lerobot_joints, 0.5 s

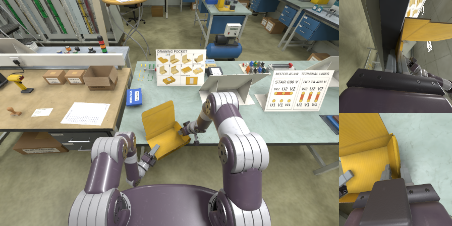R joints -4 44 35 86 -62 -22 38, 518 -83 38, 38 36 -85, 53 -84 -12, 28. L joints 2 86 42 78 -37 -111 -105, 424 77 3, 84 -53 0, 0 1 100, 7. Torso joints 801. Base. Head 0 50. Camera 17 1 823, 64 0 -77, 0 -100 0
{"right_j1.pos": -3.8, "right_j2.pos": 44.3, "right_j3.pos": 35.4, "right_j4.pos": 85.9, "right_j5.pos": -62.1, "right_j6.pos": -22.2, "right_j7.pos": 38.1, "right_grip.pos": 30, "left_j1.pos": 2.1, "left_j2.pos": 85.6, "left_j3.pos": 42.5, "left_j4.pos": 77.7, "left_j5.pos": -37.3, "left_j6.pos": -111.3, "left_j7.pos": -104.9, "left_grip.pos": 7, "t1.pos": 801.2, "forward.pos": 0.0, "left.pos": 0.0, "turn_left.pos": 0.0, "pan.pos": -0.1, "tilt.pos": 50.0}

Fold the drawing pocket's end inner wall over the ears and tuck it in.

{"right_j1.pos": -8.4, "right_j2.pos": 33.6, "right_j3.pos": 54.6, "right_j4.pos": 74.8, "right_j5.pos": -34.2, "right_j6.pos": -14.8, "right_j7.pos": 10.9, "right_grip.pos": 18, "left_j1.pos": 2.6, "left_j2.pos": 85.8, "left_j3.pos": 42.6, "left_j4.pos": 77.6, "left_j5.pos": -38.1, "left_j6.pos": -111.6, "left_j7.pos": -104.8, "left_grip.pos": 0, "t1.pos": 800.8, "forward.pos": -0.1, "left.pos": 0.1, "turn_left.pos": 0.0, "pan.pos": 0.0, "tilt.pos": 50.0}
